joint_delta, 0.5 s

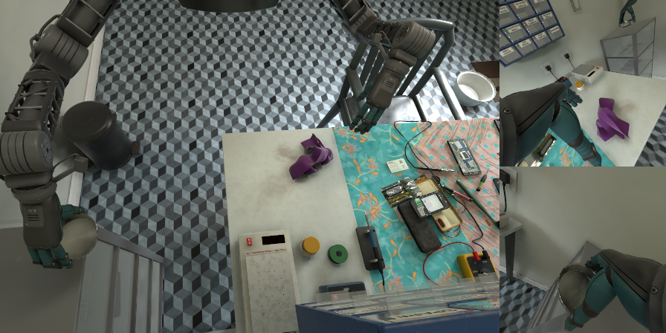R joints 60 40 -36 69 43 -74 18, 721 -391 220, 1 0 -100, 99 -11 1, 96, tips 15 -9 123, 21 108 123, 4 101 126, -12 102 121. L joints -7 41 26 127 71 -87 -6, 421 352 195, 0 -20 -98, -91 41 -8, 96, tips 15 12 123, 21 -106 124, 4 -106 125, -13 -107 122. Torso joints 297. Base. Camera 861 -62 859, -40 10 -91, 10 99 7

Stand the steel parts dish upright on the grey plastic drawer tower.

R563486491302492575452487t501526503i499477505m500498499r500500500
